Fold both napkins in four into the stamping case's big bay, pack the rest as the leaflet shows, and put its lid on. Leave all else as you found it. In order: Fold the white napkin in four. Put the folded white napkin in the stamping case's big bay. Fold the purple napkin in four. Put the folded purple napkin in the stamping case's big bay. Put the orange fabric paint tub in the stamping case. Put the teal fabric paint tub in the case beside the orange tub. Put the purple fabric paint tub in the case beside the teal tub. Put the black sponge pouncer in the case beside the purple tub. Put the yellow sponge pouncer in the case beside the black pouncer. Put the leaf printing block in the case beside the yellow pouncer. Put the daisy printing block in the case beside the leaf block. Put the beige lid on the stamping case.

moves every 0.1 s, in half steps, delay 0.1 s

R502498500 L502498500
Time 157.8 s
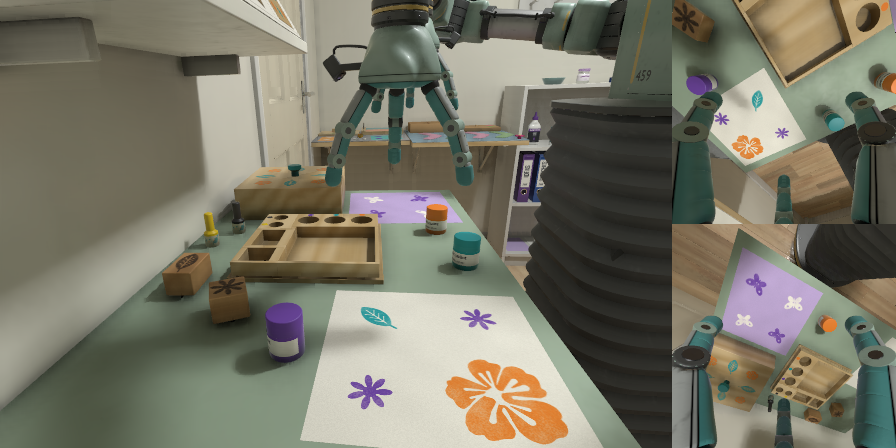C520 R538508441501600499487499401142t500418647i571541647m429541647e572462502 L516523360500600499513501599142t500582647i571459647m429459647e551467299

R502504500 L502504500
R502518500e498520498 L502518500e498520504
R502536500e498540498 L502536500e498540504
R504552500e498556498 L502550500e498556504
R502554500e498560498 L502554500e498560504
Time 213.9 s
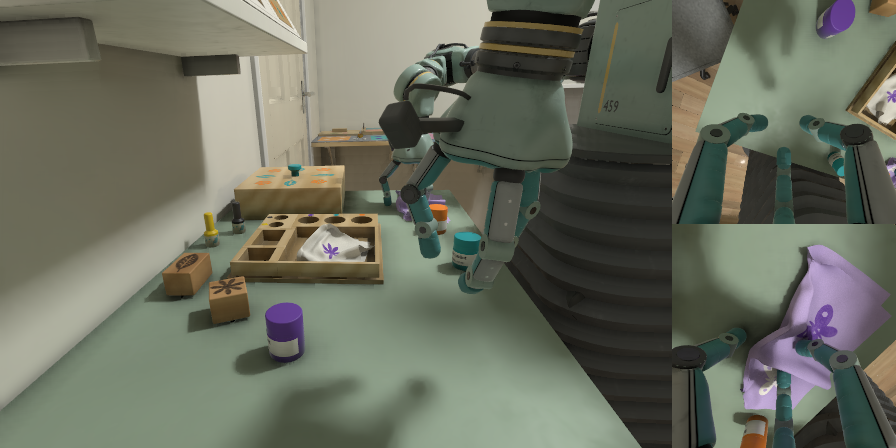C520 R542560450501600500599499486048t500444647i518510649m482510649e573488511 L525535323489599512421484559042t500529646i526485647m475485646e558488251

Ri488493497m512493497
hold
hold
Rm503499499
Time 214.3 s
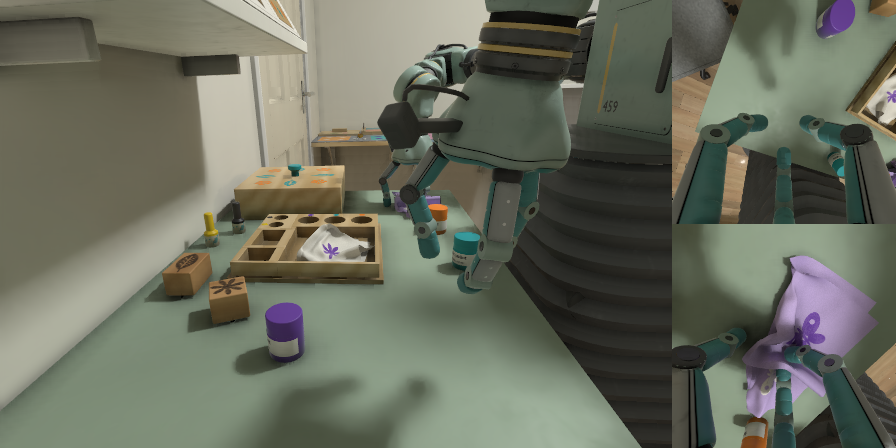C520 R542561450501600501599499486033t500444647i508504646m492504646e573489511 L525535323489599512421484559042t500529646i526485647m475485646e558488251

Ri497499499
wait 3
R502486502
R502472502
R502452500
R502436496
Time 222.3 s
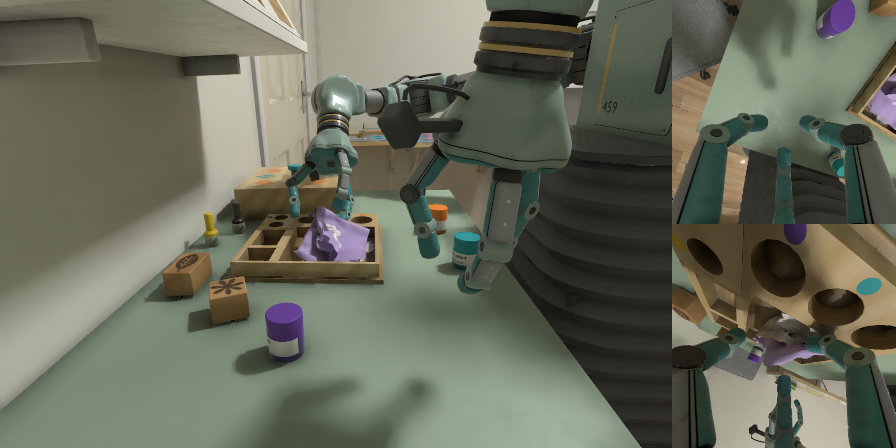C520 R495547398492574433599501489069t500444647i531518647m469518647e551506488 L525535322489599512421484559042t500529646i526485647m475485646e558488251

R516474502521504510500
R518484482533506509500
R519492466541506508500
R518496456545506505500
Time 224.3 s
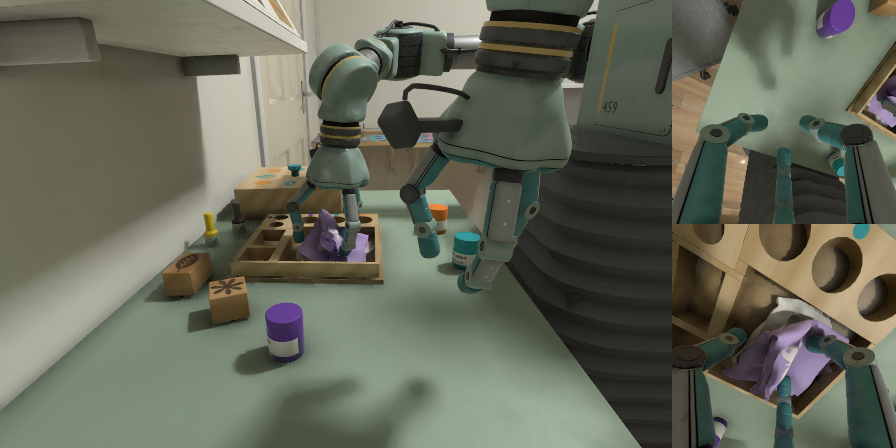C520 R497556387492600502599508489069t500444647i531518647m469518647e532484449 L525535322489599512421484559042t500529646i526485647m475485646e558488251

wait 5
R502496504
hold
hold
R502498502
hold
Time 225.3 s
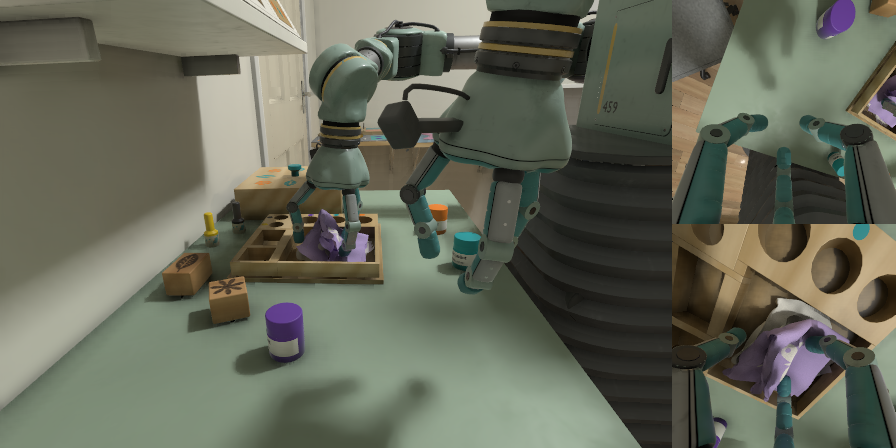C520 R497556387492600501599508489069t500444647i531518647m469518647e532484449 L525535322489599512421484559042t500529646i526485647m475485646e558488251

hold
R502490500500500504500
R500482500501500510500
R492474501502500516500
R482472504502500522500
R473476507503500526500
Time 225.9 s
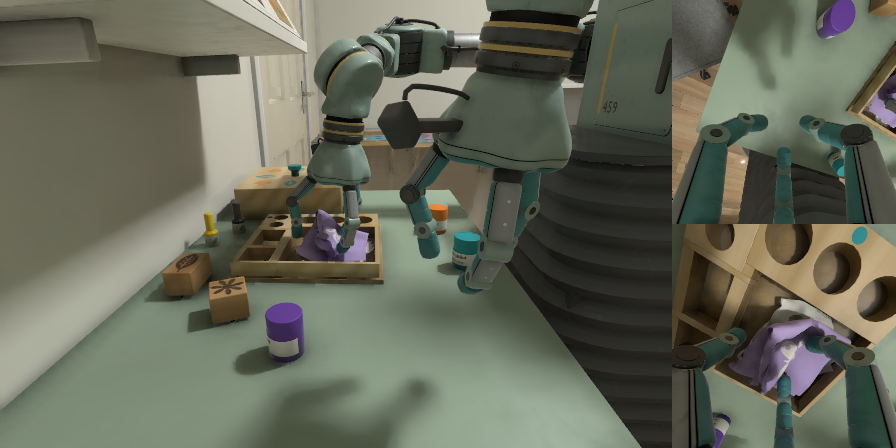C520 R496553387485599502598515490069t500444647i531518647m469518647e533481450 L525535322489599512421484559042t500529646i526485647m475485646e558488251

R467484508503500528500
R468498505502500524500
R474508503502500520500
R480516502502500516500
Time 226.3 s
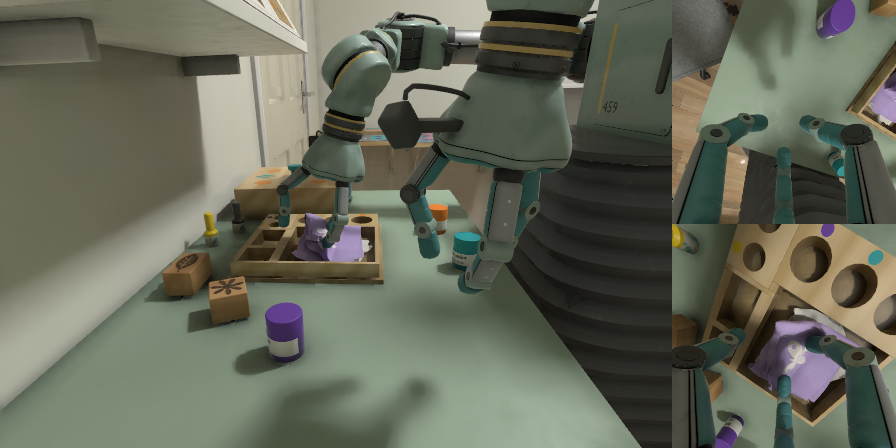C520 R490552388472596504595529490069t500444647i531518647m469518647e533480450 L525535322489599512421484559042t500529646i526485647m475485646e558488251

R488516503499500512500
R494512503
hold
R500500502500500502500
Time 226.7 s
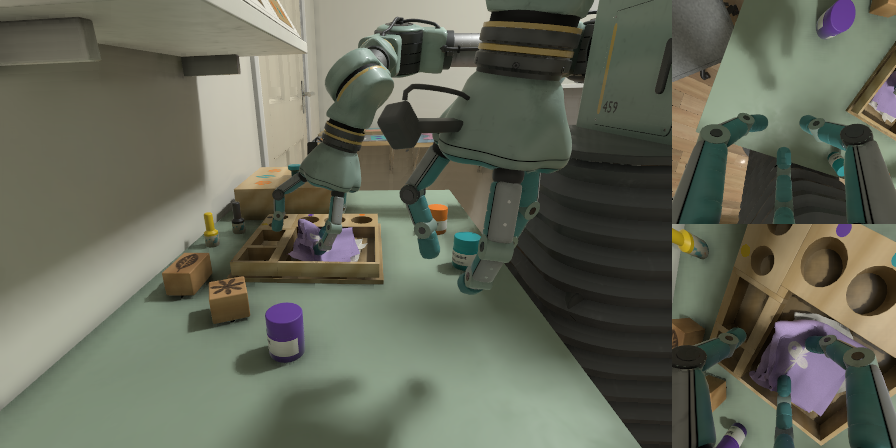C520 R488555388467594504594533490069t500444647i531518647m469518647e533482450 L525535322489599512421484559042t500529646i526485647m475485646e558488251

hold
hold
hold
R504482502t500509500i502501500m498501500
R508466501t500513500
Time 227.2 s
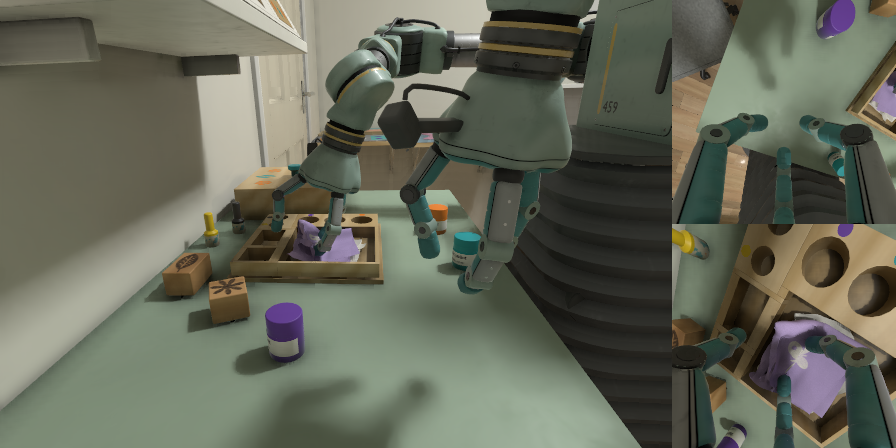C520 R488555388467594504594534490069t500444647i531518647m469518647e533482450 L525535322489599512421484559042t500529646i526485647m475485646e558488251

R522442500t500512500
R540426502500502498500t500504500i498499500m501499500
R565420509497508494500t500504499i489494497m510494497
R589426523495514488500t500503500i501500500m499500500
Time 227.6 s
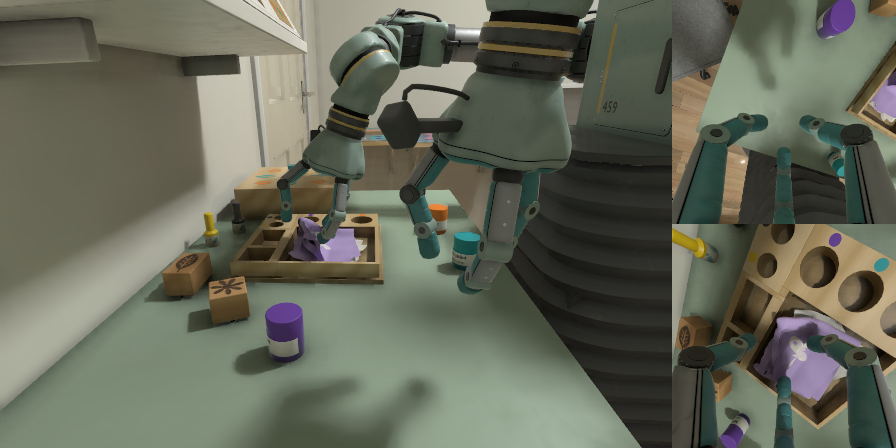C520 R491546388467594504594533489062t500456647i532518647m468519647e534475452 L525535322489599512421484559042t500529646i526485647m475485646e558488251

R611446539492524483500t500505500i503502500
R626468551490530479500
R633488559489534475500
R633500563489536475500m499501500
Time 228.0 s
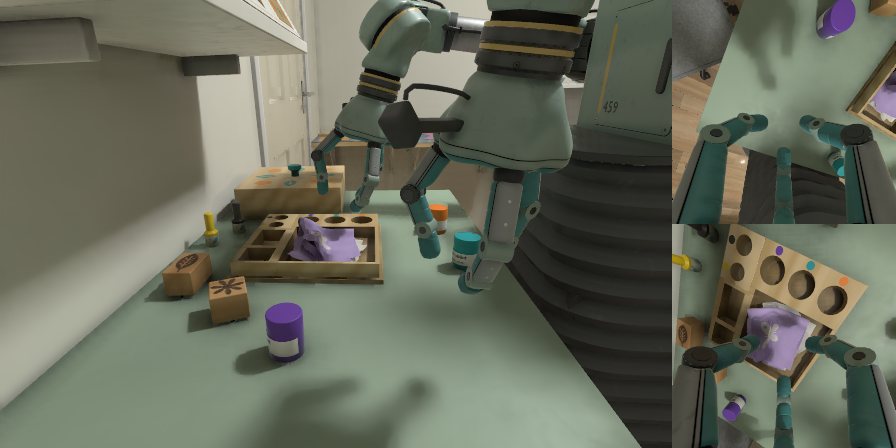C520 R509538394475597503594525476059t500461646i532519646m467519647e537471462 L525535322489599512421484559042t500529646i526485647m475485646e558488251

R633508563491538475500e523518570
R631514563493538475500
R629518561493538475500
R621520560493536475500
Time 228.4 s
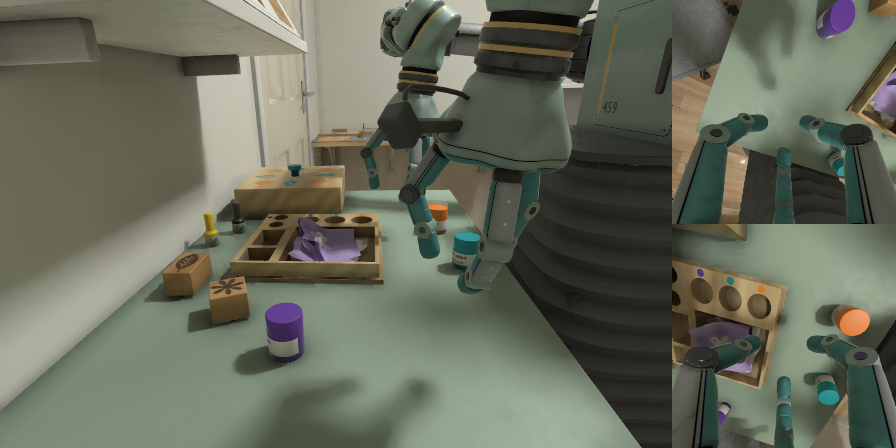C520 R530540403489599502589511457060t500462646i532519646m467519647e541474473 L525535322489599512421484559042t500529646i526485647m475485646e558488251

R600516550496530480500
R574510537496522484500
R544506522499514490500
hold
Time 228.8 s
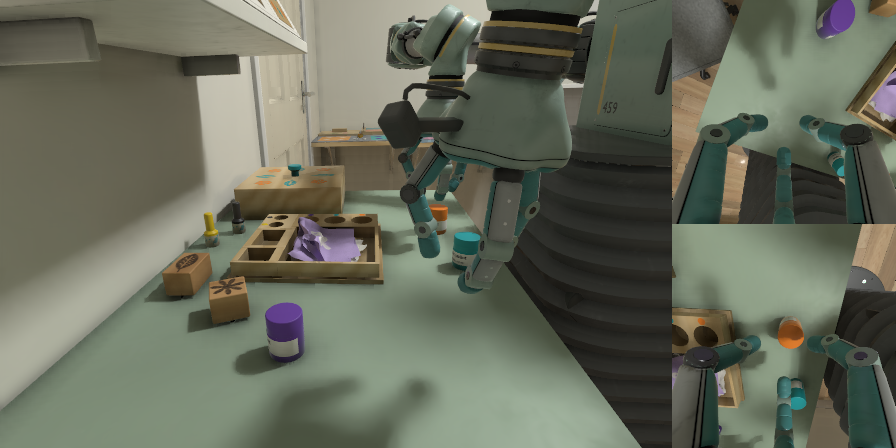C520 R545542410499600500582501443060t500462646i532519646m467519647e544479481 L525535322489599512421484559042t500529646i526485647m475485646e558488251

hold
R504498502
hold
hold
R500510502
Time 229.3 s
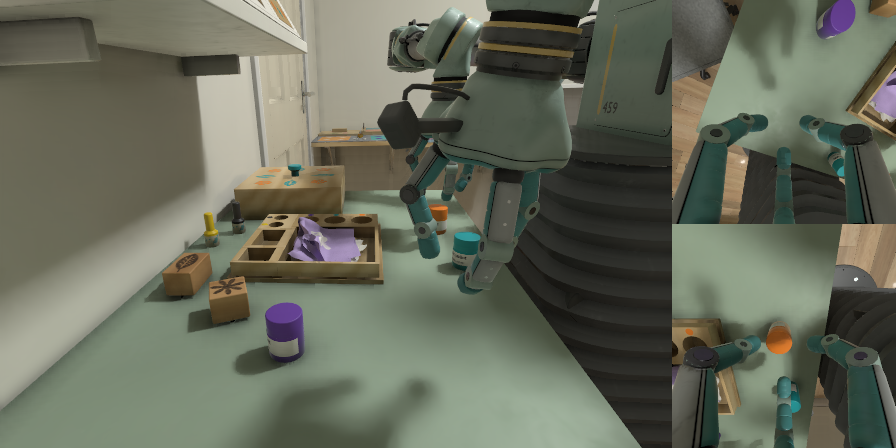C520 R547543411501600500581499441060t500462646i532519646m467519647e544480481 L525535322489599512421484559042t500529646i526485647m475485646e558488251

R498524502
R494542503
R492550505
R492546505
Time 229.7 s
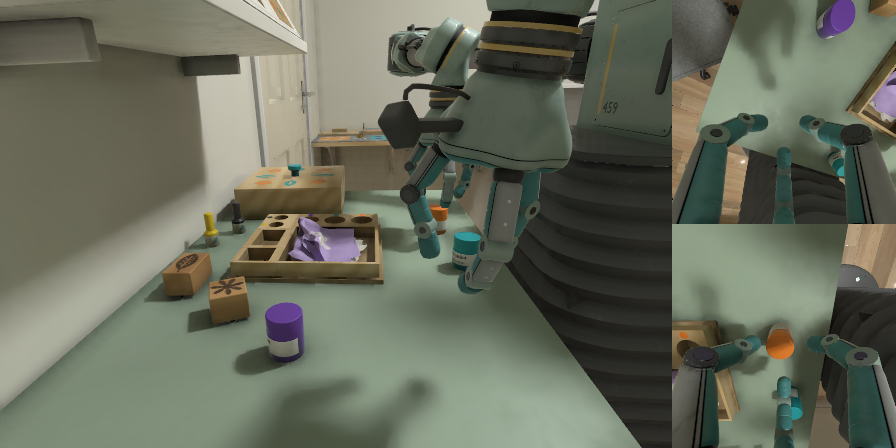C520 R546548411501600500581499441060t500462646i532519646m467519647e544483481 L525535322489599512421484559042t500529646i526485647m475485646e558488251

R496538504
R498522502
hold
hold
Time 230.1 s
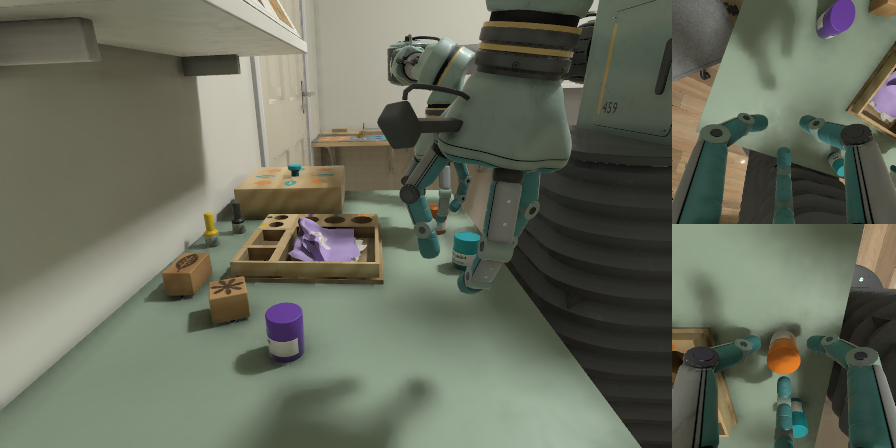C520 R545553412501600500581499441060t500462646i532519646m467519647e544487481 L525535322489599512421484559042t500529646i526485647m475485646e558488251

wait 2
Rt500505500i496497500m504498500
hold
Rt500505500m504497500
Rt500505500i496498500m504497500
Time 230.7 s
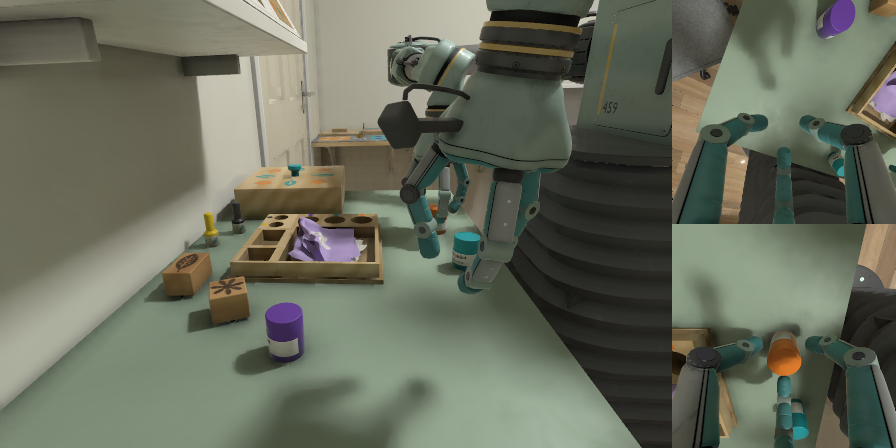C520 R545553412501600500581499441052t500466646i529517646m470518647e544487481 L525535322489599512421484559042t500529646i526485647m475485646e558488251

Rt500505500i496498500m504497500
Rt500505500i496498500m504498500
Rt500505500i496498500m504498500
Rt500505500i496498500m504498500
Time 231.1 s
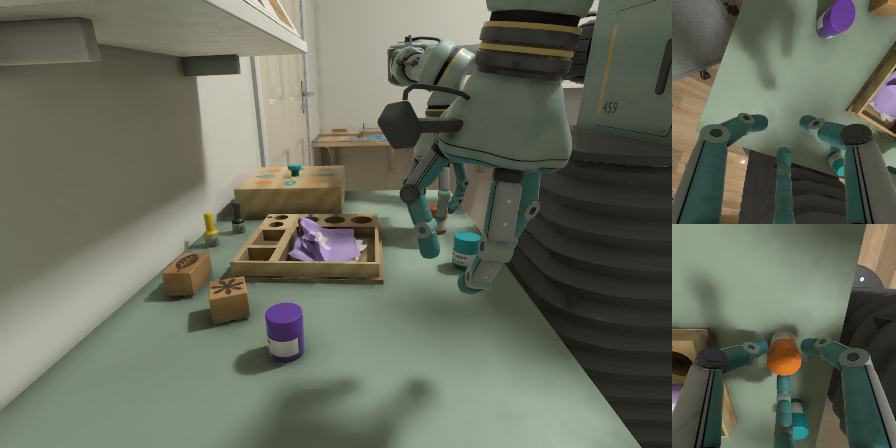C520 R545553412501600500581499441042t500472646i525515646m474515647e544487481 L525535322489599512421484559042t500529646i526485647m475485646e558488251

Rt500505500i496498500m504498500
Rt500505500i496498500m504498500
Rt500499500i501500500m504498500
Rt500504498i495496498m506497498
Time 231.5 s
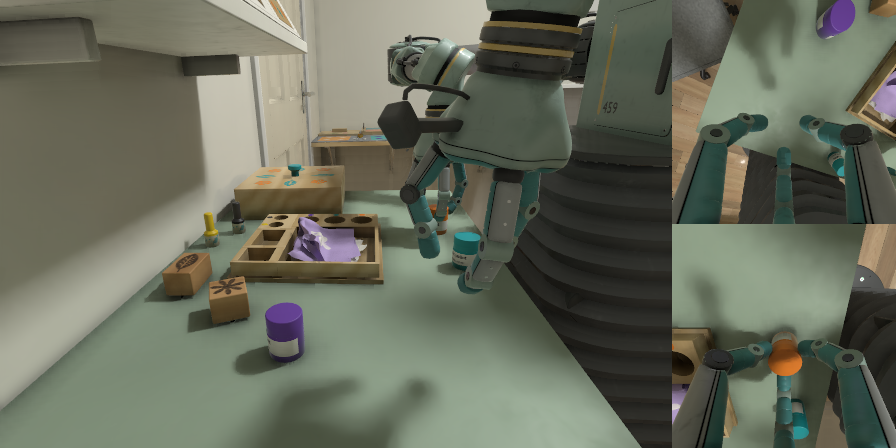C520 R545553412501600500581499441035t500476647i523514647m477513647e544487481 L525535322489599512421484559042t500529646i526485647m475485646e558488251

Rt500509496i488493495m512493495
Rt500510496i487493495m511494495
Rm510494495
hold
hold
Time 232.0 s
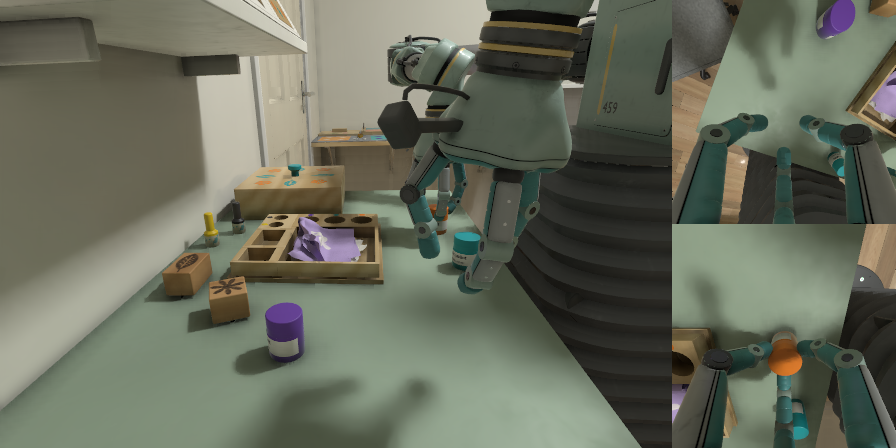C520 R545553412501600500581499441032t500477646i522513646m479512646e544487481 L525535322489599512421484559042t500529646i526485647m475485646e558488251

hold
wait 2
R494488499502500502500
R480478498502500504500
R453462497505500508500
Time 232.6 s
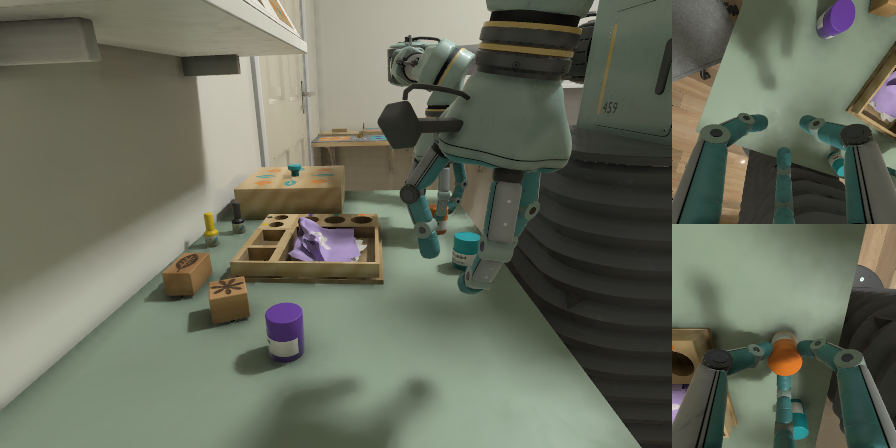C520 R544553411501600500581500441032t500477646i522513646m479512646e544486481 L525535322489599512421484559042t500529646i526485647m475485646e558488251

R425450498507500511500
R403442494510500515500
R391444493512500517500
R385458492514500517500t500510496i487492494m511493495
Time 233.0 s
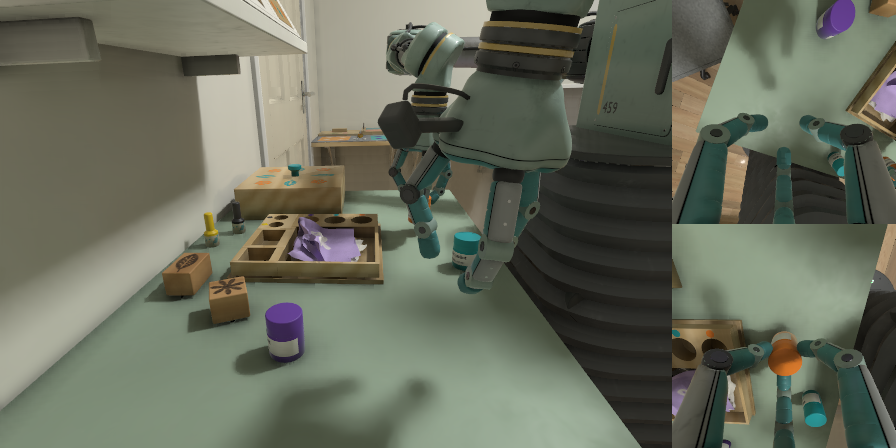C520 R532545411495600505580507441032t500477646i522513646m479512646e542477477 L525535322489599512421484559042t500529646i526485647m475485646e558488251

R385476494512498517500t500511496i485492493m513492494
R405496496510498515500t500513495i484491492m515491493
R432508499507500511500
R462508502505500508500t500512495
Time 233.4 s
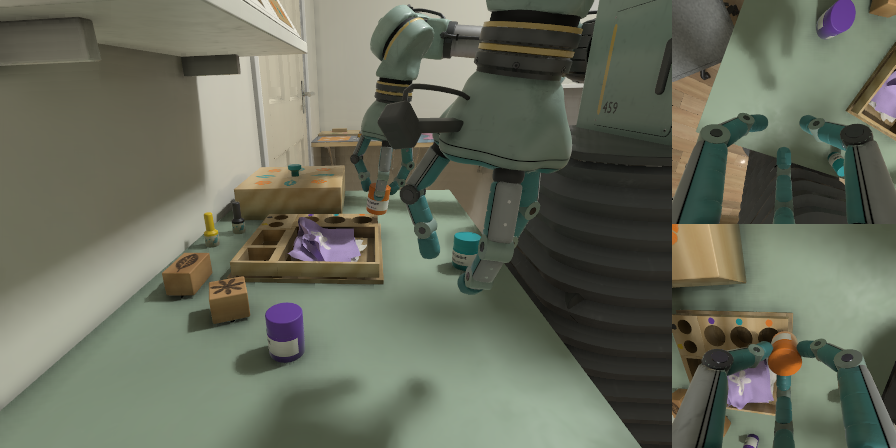C520 R515542410487599511580517442032t500477646i521513646m479512646e540474471 L525535322489599512421484559042t500529646i526485647m475485646e558488251

R484504502
hold
hold
hold
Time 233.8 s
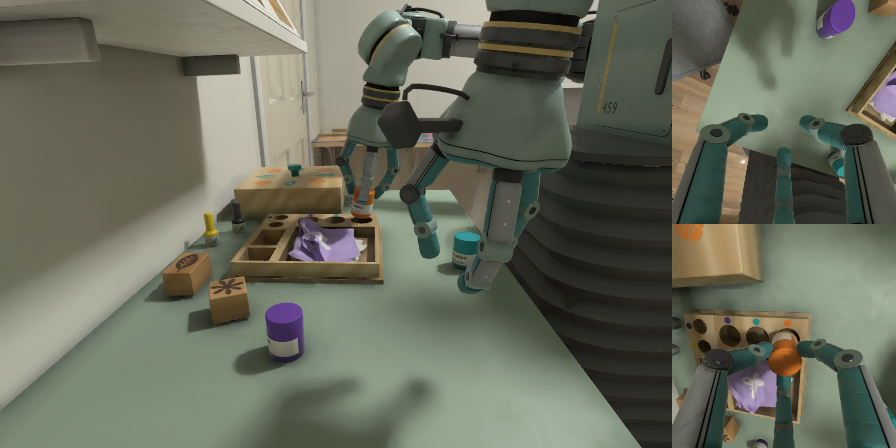C520 R511543410485598513579520443032t500477646i521513646m479512646e539474469 L525535322489599512421484559042t500529646i526485647m475485646e558488251

R500504502502500502500
R500510504
R500514504504502502500
R500512502
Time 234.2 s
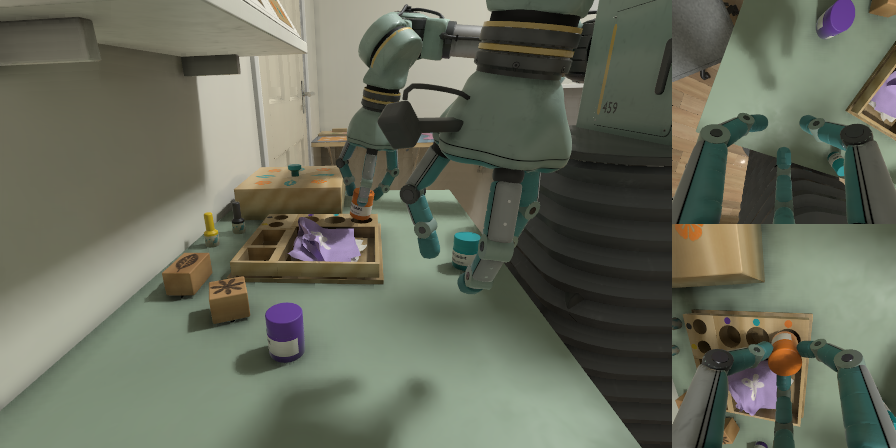C520 R511545410484598514579521443032t500477646i521513646m479512646e539474469 L525535322489599512421484559042t500529646i526485647m475485646e558488251

R504510500500500500500
R506506499498500498500t500510496i487491494m513493494
R508502499t500508497i490493495m510494495
R506500499498500496500
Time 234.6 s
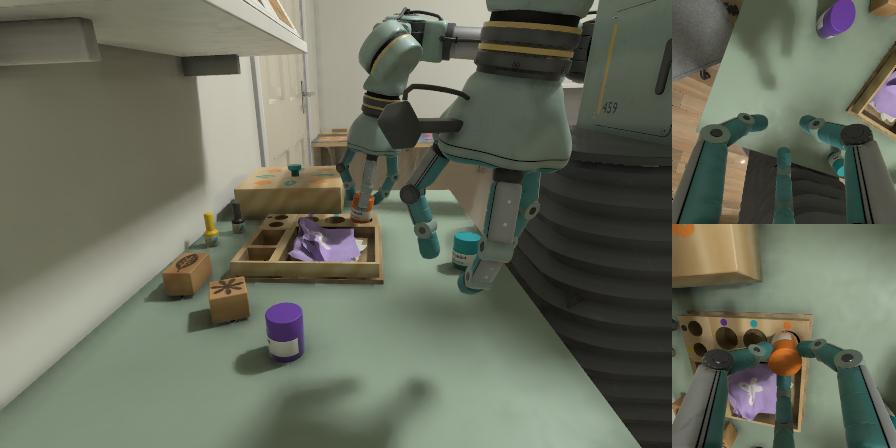C520 R511546410485598514579521442032t500477646i522512646m479512646e539475469 L525535322489599512421484559042t500529646i526485647m475485646e558488251

R504500500495500494500m510494496
R498500502493500489500i489493495
R495500507488500483500
R491500509484500480500
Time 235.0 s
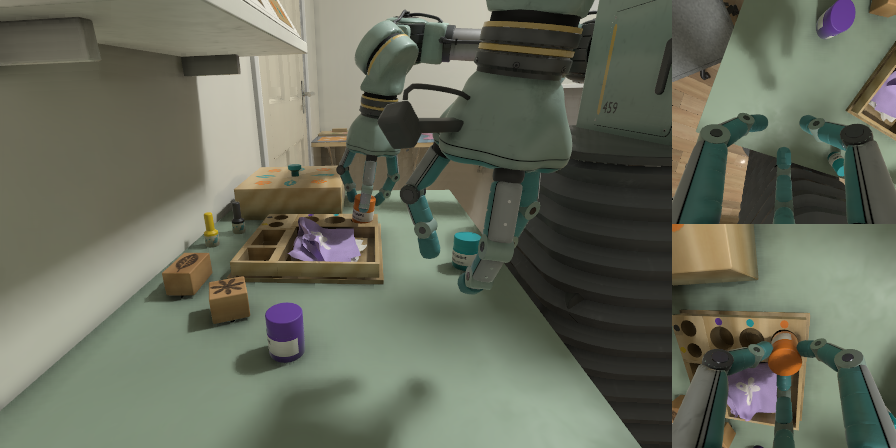C520 R511547410490599511580514442032t500477646i522513646m479512646e539477470 L525535322489599512421484559042t500529646i526485647m475485646e558488251

R491502509484500480500
R493502509486500483500
R495506507
R498508504
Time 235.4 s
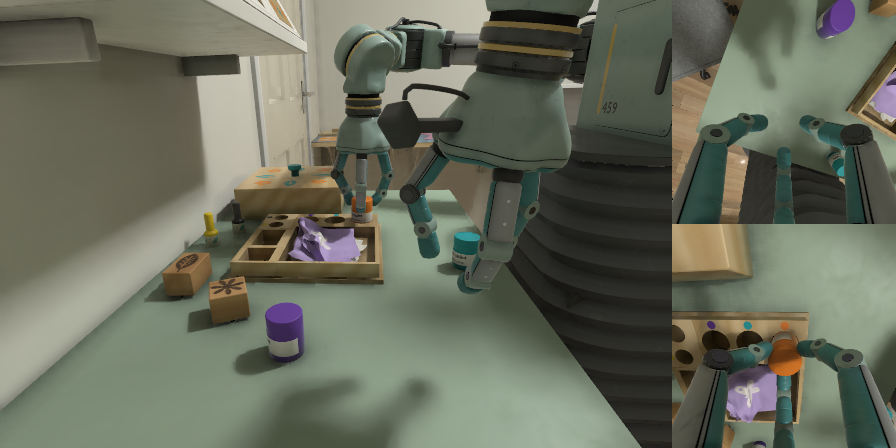C520 R510548411500600503581502441032t500477646i522512646m479512646e540480473 L525535322489599512421484559042t500529646i526485647m475485646e558488251

R500514502
R502514502
R502514502
R502510502
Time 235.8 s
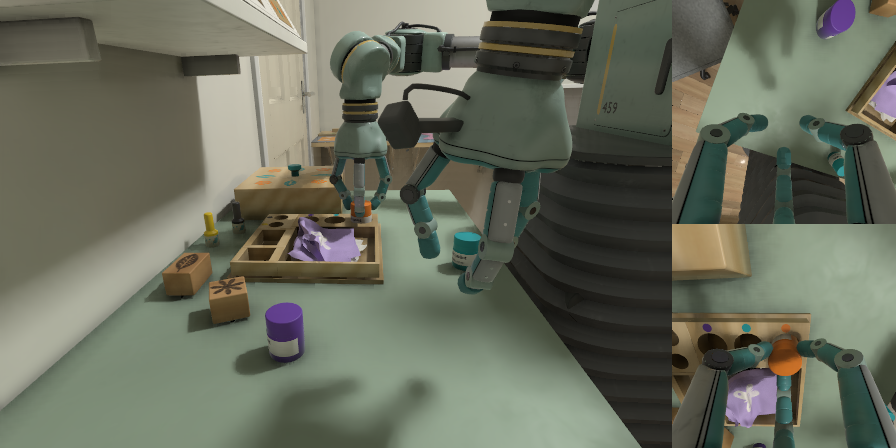C520 R509550411500600502581501441032t500477646i522512646m479512646e540482473 L525535322489599512421484559042t500529646i526485647m475485646e558488251

R502506502
hold
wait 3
Rt500506498i492495497m508496497
Rt500502499i497498499m503499499
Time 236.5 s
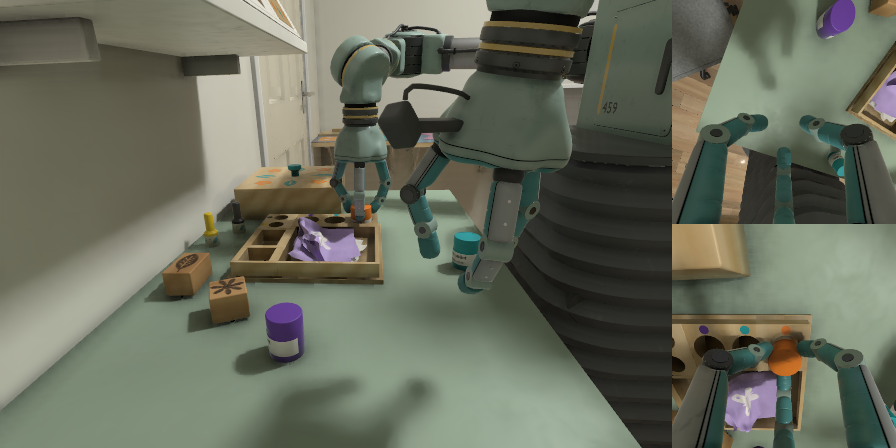C520 R509551411500600502581501441032t500477646i522512646m479512646e540482473 L525535322489599512421484559042t500529646i526485647m475485646e558488251

Rt500499500i501500500m499500500
Rt500498500i502501500m498501500
Rt500497500i503502500m497502500
Rt500496500i503502500m496502500
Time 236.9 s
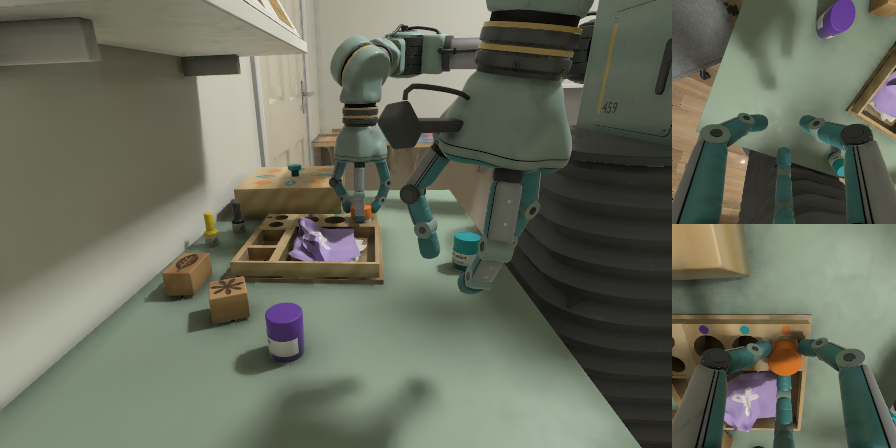C520 R509551411500600502581501441037t500474647i524514646m477513646e540482473 L525535322489599512421484559042t500529646i526485647m475485646e558488251

Rt500494500i504503500m496502500
R502498502i502502500m497502500
hold
hold
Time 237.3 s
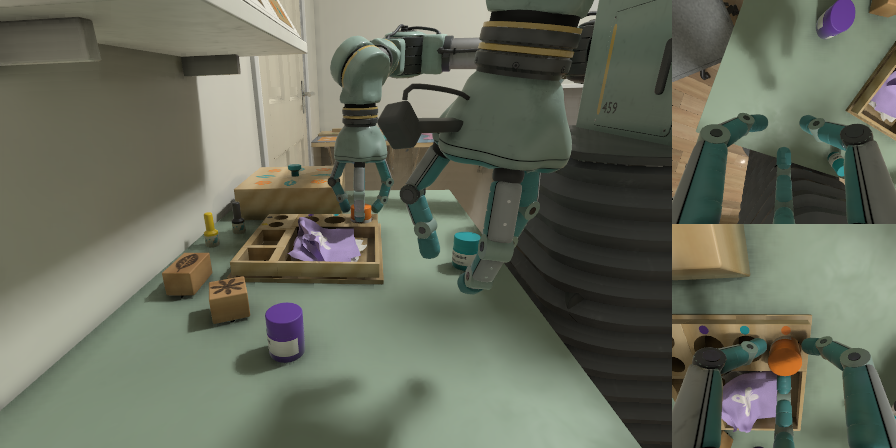C520 R509551411500600502581501441047t500468647i527516646m473516646e540482473 L525535322489599512421484559042t500529646i526485647m475485646e558488251

hold
R502492502
R502486502
R502470500
R502456498500498500500
R499446490498492502500
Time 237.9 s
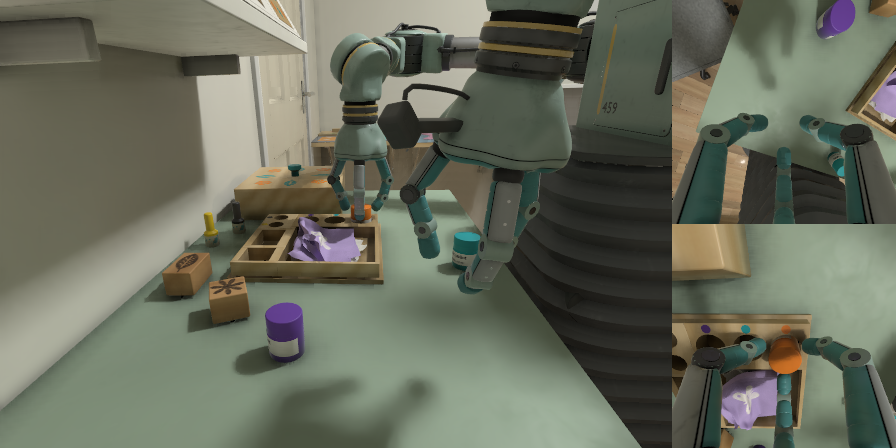C520 R509549411500600502581501441047t500468647i527516646m473516646e540480473 L525535322489599512421484559042t500529646i526485647m475485646e558488251

R494444483499484506500
R483456476499474510500
R473472469497466514500
R464484466498460518500
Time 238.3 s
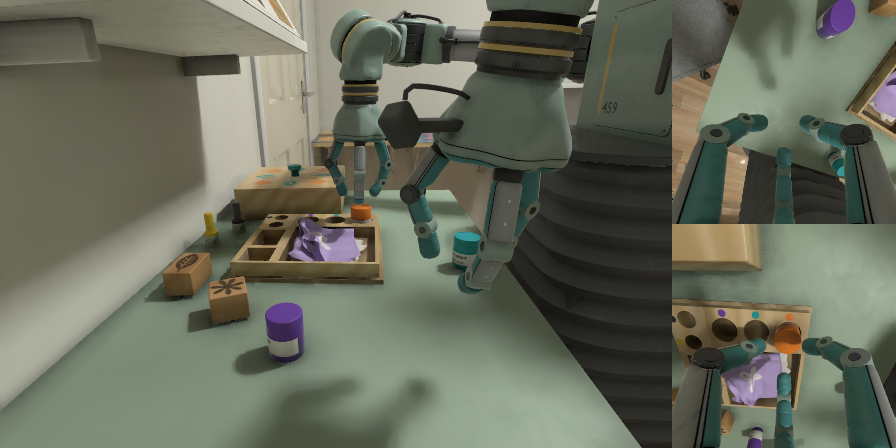C520 R508541408497600502586504449047t500468647i527516646m473516646e539475470 L525535322489599512421484559042t500529646i526485647m475485646e558488251

R462488464500456520500
R462490464500454520500
R462492464502454520500
R460494462502454520500
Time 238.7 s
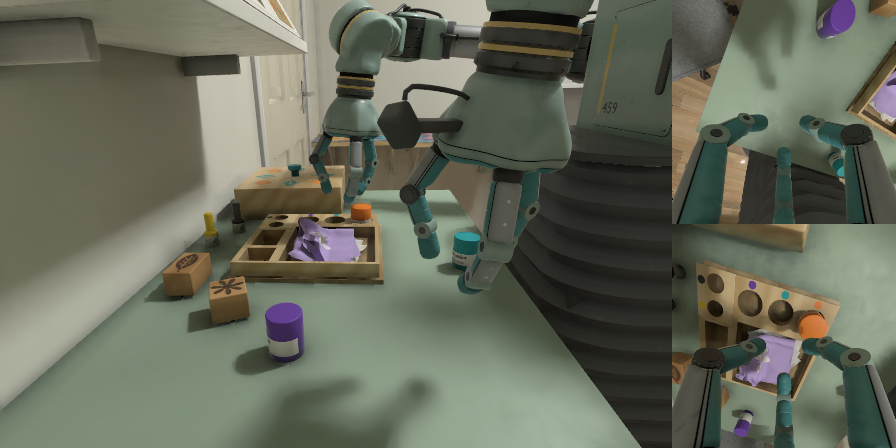C520 R501540402486599499595513471047t500468647i527516646m473516646e538474466 L525535322489599512421484559042t500529646i526485647m475485646e558488251

R460494462504456522500
R460496462504456522500
R460498462504458524500
R460504462504458524500
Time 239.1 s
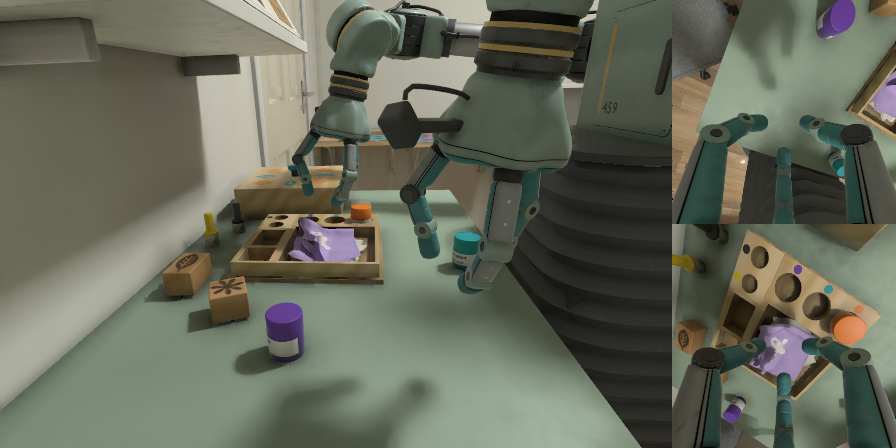C520 R494539396476597497597524496047t500468647i527516646m473516646e536473461 L525535322489599512421484559042t500529646i526485647m475485646e558488251

R462510464504460524500
R469512471504468520500
R478512478503476514500
R487506489503486508500
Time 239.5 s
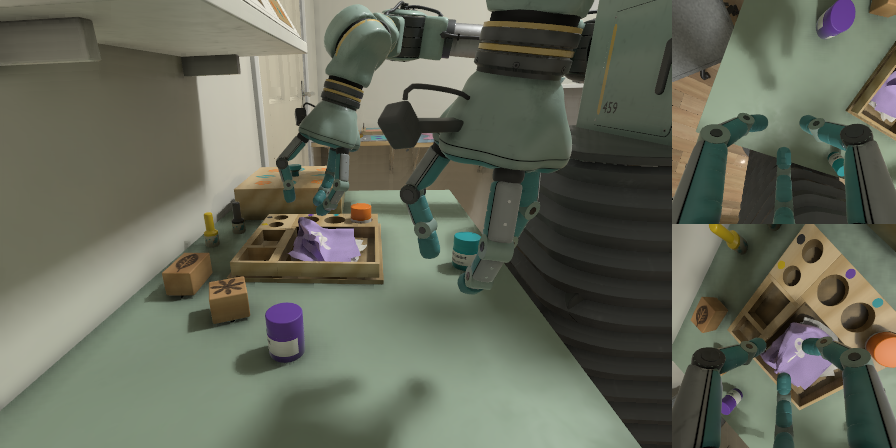C520 R487541390466594494592535516047t500468647i527516646m473516646e535475458 L525535322489599512421484559042t500529646i526485647m475485646e558488251

hold
R500498500
hold
hold
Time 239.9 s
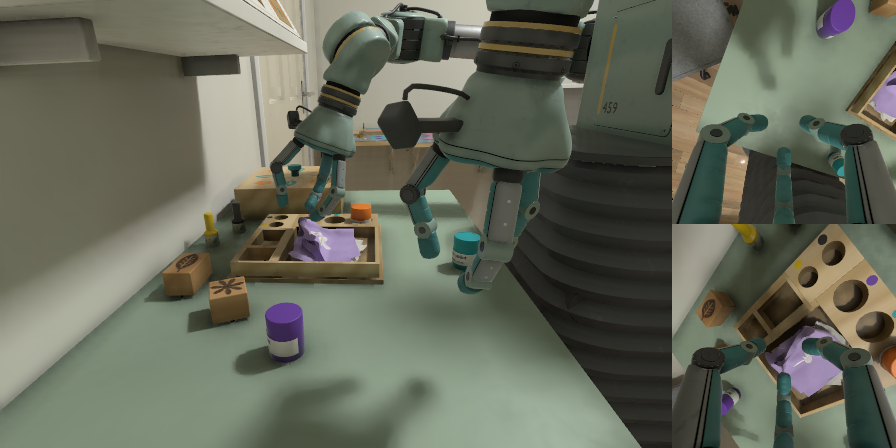C520 R486542389464593493591537521047t500468647i527516646m473516646e535475457 L525535322489599512421484559042t500529646i526485647m475485646e558488251

R500508500
R498520500
R494532499
R494538499498498500500
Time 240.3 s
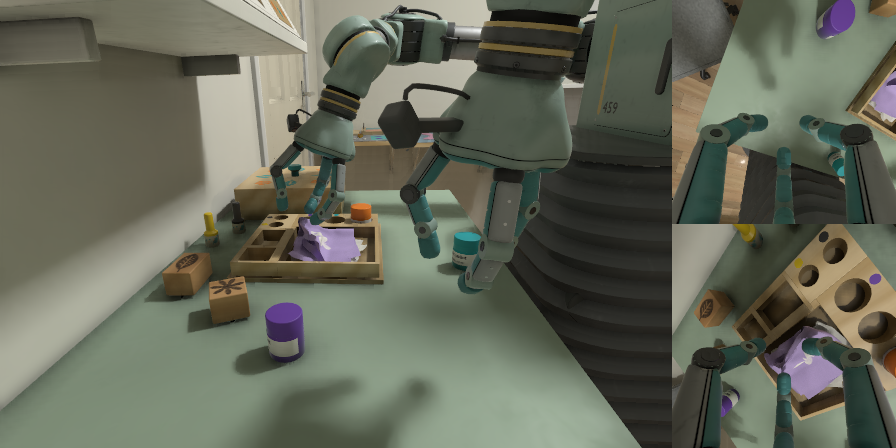C520 R485544389464593493591537521047t500468647i527516646m473516646e534477457 L525535322489599512421484559042t500529646i526485647m475485646e558488251

R496538498
R498536500
R500532500
R500530500
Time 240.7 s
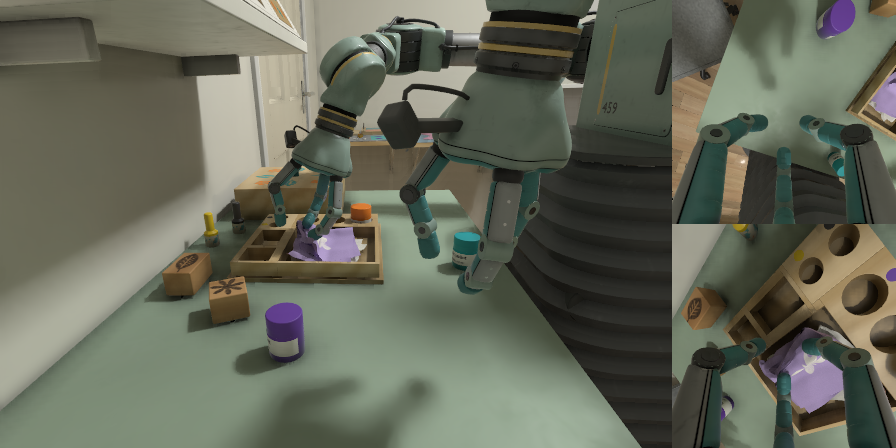C520 R484551388464593492590537521047t500468647i527516646m473516646e534482456 L525535322489599512421484559042t500529646i526485647m475485646e558488251

R500524500
R500518500
hold
R502504502
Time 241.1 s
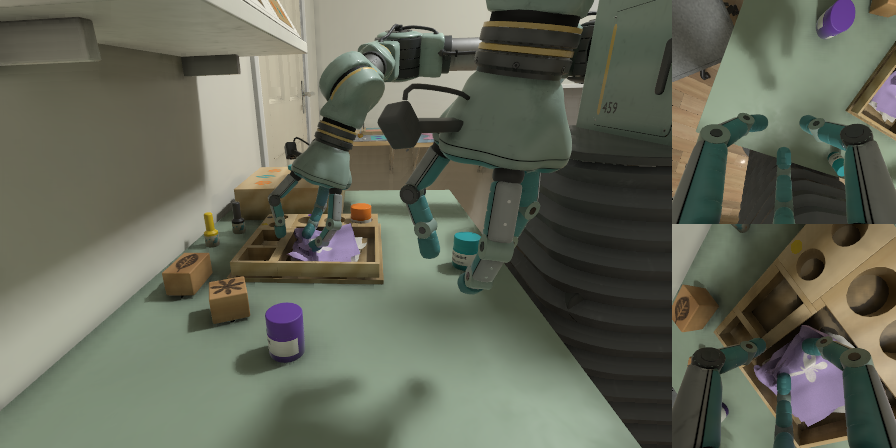C520 R484555388464593492590537521047t500468647i527516646m473516646e534485456 L525535322489599512421484559042t500529646i526485647m475485646e558488251

R502500502
hold
hold
R504482502 L508500515500496502500t500505500i504498500m496498500
R508466501 L515502531498492502500t500509500i507496500m492496500
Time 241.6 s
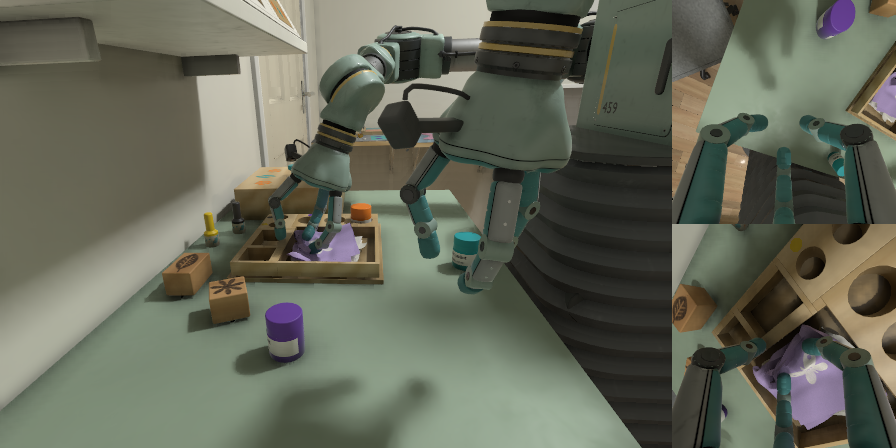C520 R484555388464593492590537521047t500468647i527516646m473516646e534485456 L525535322489599512420484558042t500529646i526485647m475485646e557488252

R518444502 L528506559498484502500
R533430505 L539510586496478500500
R549424523 L545512608496470500500
R561428546 L547512620496468498500
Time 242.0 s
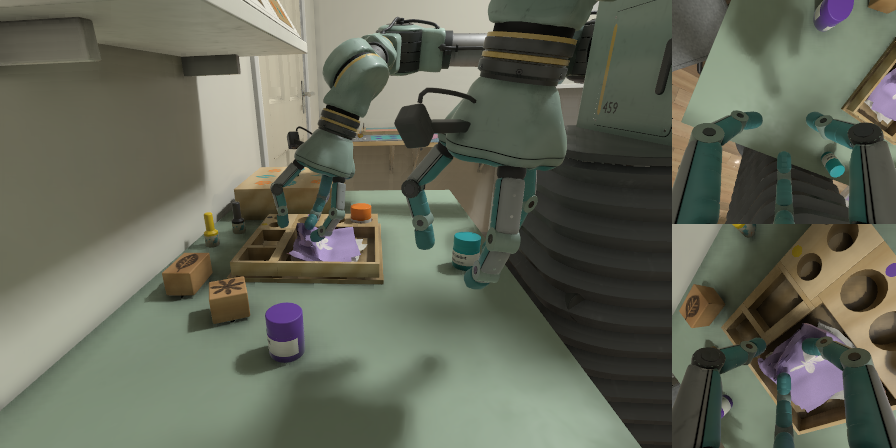C520 R487547388464593492590537521047t500468647i527516646m473516646e535478458 L529537332487599509416484551058t500538646i532482647m467482646e547490261

R567444580 L549512624496466498500
R567460604 L549514624496466498500
R565474620 L553516623498464500500
R563482626e564482614 L555518621498464502500
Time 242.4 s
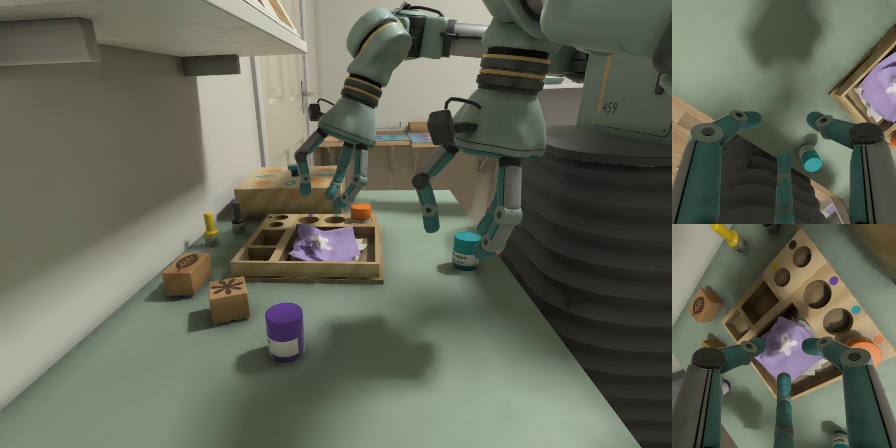C520 R497538400463593492590538521047t500468647i527516646m473516646e542472474 L536539351486599504408486535059t500538646i532481647m467481646e529492285

R564486628 L556518617501466506500
R564486628 L556516609503468508500e455508670
R564488628 L547512588503474508500e470498634
R563490626 L537508563503480508500e482494596
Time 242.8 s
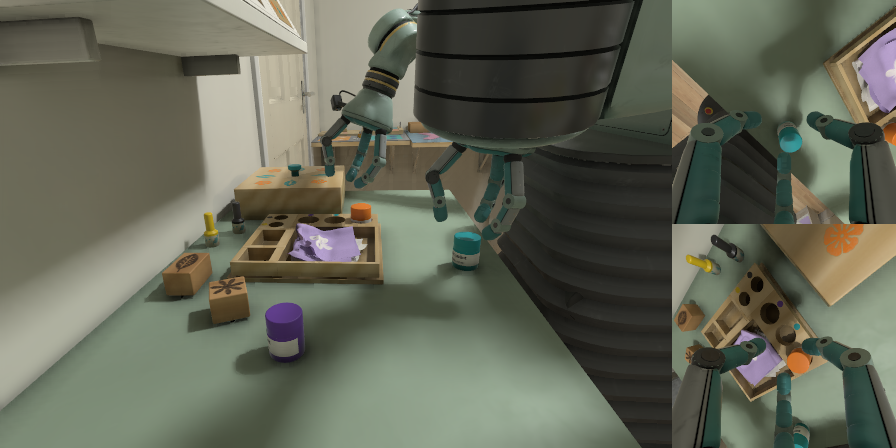C520 R506536421463593492590538521047t500468647i527516646m473516646e555470493 L545543369483598502403483518059t500538646i532481647m467481646e520494312

R561494622 L522504534
R558494615 L512502515
R548494592
R535494567
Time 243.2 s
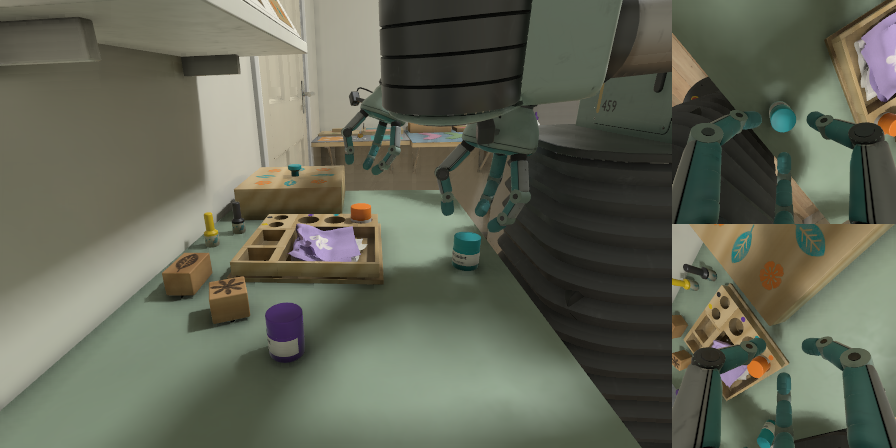C520 R516535440463593491590538521047t500468647i527516646m473516646e572472509 L548544375480598501403480511059t500538646i532481647m467481646e519493320

R522496538
hold
R505498506
hold
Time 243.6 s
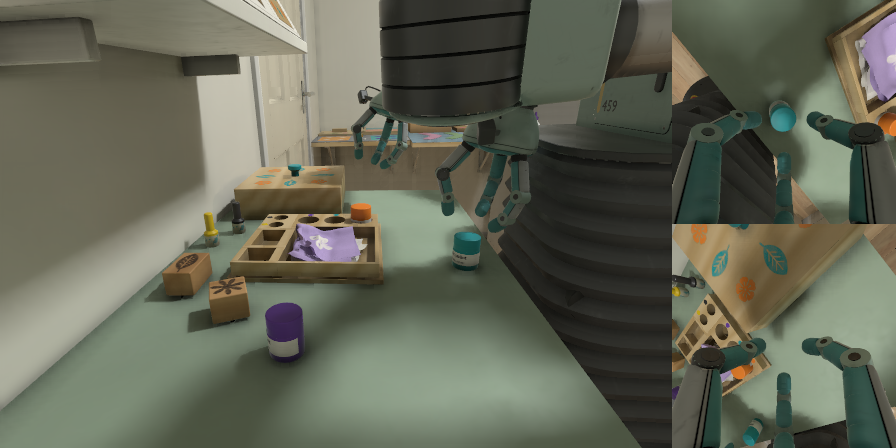C520 R519535447464593492590537521047t500468647i527516646m473516646e577473512 L548544375480598501403480511059t500538646i532481647m467481646e519493320

hold
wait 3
R501496494
hold
hold
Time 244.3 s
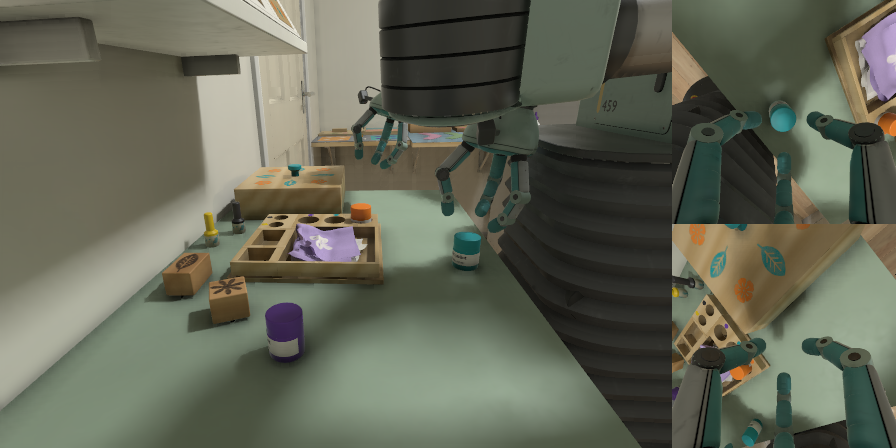C520 R519535447464593492590537521047t500468647i527516646m473516646e577472512 L548544375480598501403480511059t500538646i532481647m467481646e519493320

hold
hold
L500510500
L498524500e501510492
L496540498e500514484
